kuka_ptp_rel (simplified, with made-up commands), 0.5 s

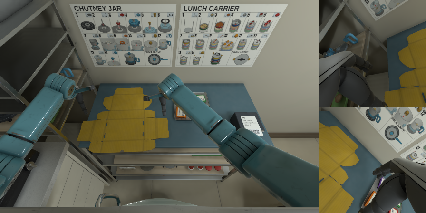R joints 42 -2 -44 66 5 -72 41, 547 -17 173, -7 0 -100, 100 4 -7, 96, tips 15 -12 123, 21 105 124, 4 106 125. L joints 32 30 -25 78 14 -74 48, 545 364 175, -6 -4 -100, -85 -53 7, 96, tips 15 12 123, 21 -105 124, 4 -106 125. Torso joints 501. Base. Head 0 52. Camera 96 0 732, 62 0 -79, 0 -100 0

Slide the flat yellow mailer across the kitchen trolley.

R: PTP_REL {A1 -3.19, A2 -3.07, A3 6.66, A4 1.16, A5 -5.85, A6 -0.28, A7 -4.56}
L: PTP_REL {A1 -2.18, A2 -3.47, A3 6.39, A4 1.21, A5 -3.97, A6 -0.85, A7 -4.13}
SET_torso({t1 -41.7})
